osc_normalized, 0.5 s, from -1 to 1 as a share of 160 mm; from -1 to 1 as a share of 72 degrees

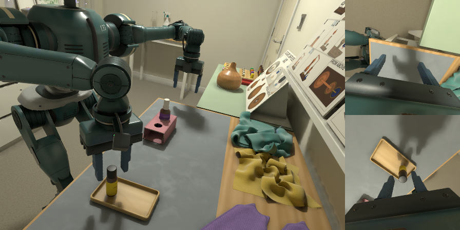R 510 -245 75, 0 0 -100, -34 -94 0, 46. L 373 293 91, 0 0 -100, 97 26 0, 87. Base. Camera 778 -489 412, -44 77 -47, 82 55 14

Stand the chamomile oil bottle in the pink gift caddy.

[0.000, -0.001, -0.001, 0.000, 0.000, 0.000, 0.80, 0.000, 0.000, 0.000, 0.000, 0.000, 0.000, -0.57, 0.000, 0.000, 0.000]
